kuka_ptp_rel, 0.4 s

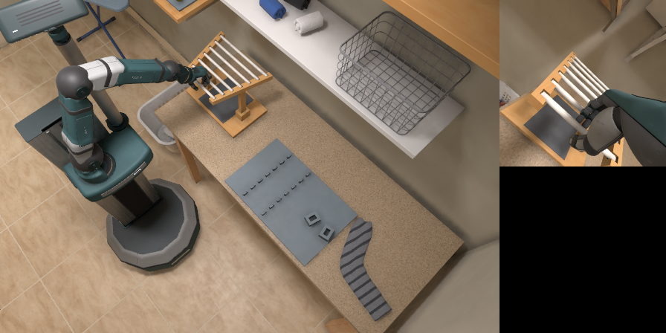R joints -90 14 116 13 1, 40 529 249, -1 0 -100, 0 100 0, 24, tips 15 27 124, 21 67 125, 4 65 125. Torso joints 713. Base. Camera 913 70 1531, -32 26 -91, 67 74 -3

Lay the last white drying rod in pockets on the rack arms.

PTP_REL {A1 0.09, A2 -1.80, A3 -0.93, A4 2.73, A5 -0.07}
GRIP(24.4)
SET_middle({middle_x 0.7, middle_y -0.7, middle_z 0.2})
